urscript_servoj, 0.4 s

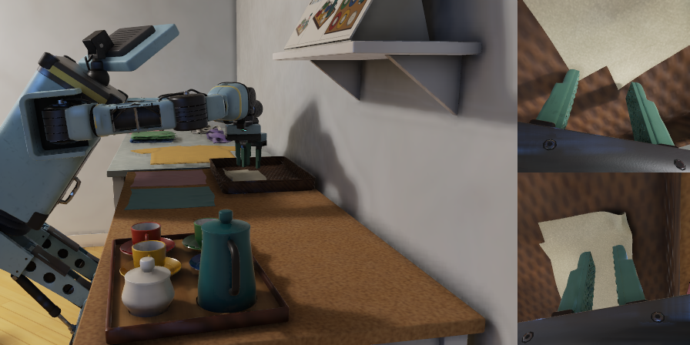R joints 130 14 -89 71 -86 94 -32, 602 -57 82, 0 0 -100, -100 0 0, 20. L joints 124 19 -89 57 90 -90 -91, 668 168 28, -1 0 -100, -78 62 0, 48. Torso joints 283. Base. Camera 336 -1682 378, 19 96 -20, 98 -19 0
servoj([2.2625, 0.2369, -1.5452, 1.2450, -1.5090, 1.6405, -0.5606]) # right
rq_move(209) # right
servoj([2.1684, 0.3341, -1.5582, 0.9946, 1.5621, -1.5781, -1.5847]) # left
rq_move(144) # left
set_torso([0.283])
set_base([0.000, 0.000, 0.0000])

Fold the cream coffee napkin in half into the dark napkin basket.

servoj([2.2643, 0.2369, -1.5445, 1.2449, -1.5083, 1.6420, -0.5605]) # right
servoj([2.1674, 0.3363, -1.5919, 0.9976, 1.5789, -1.5479, -1.5831]) # left
set_torso([0.282])
